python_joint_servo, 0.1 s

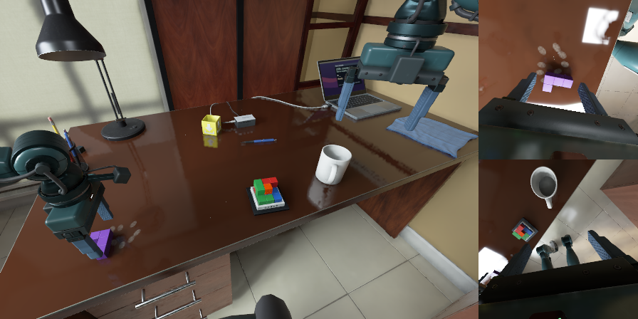R joints 116 36 -94 81 -71 104 -122, 498 -195 263, -1 0 -100, -19 -98 0, 110. L joints 76 86 -80 131 -93 87 -23, 316 338 48, 0 0 -100, -93 -37 0, 82. Torso joints 253. Base. Camera 114 12 443, 78 11 -62, 14 -99 0
right.servo_j([2.020, 0.623, -1.638, 1.411, -1.231, 1.822, -2.134])
right.gripper.move(0.110)
left.servo_j([1.319, 1.499, -1.396, 2.286, -1.629, 1.524, -0.401])
left.gripper.move(0.082)
torso.move(0.253)
base.move(0.000, 0.000, 0.000)

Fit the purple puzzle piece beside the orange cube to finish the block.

left.servo_j([1.311, 1.500, -1.401, 2.287, -1.638, 1.514, -0.400])
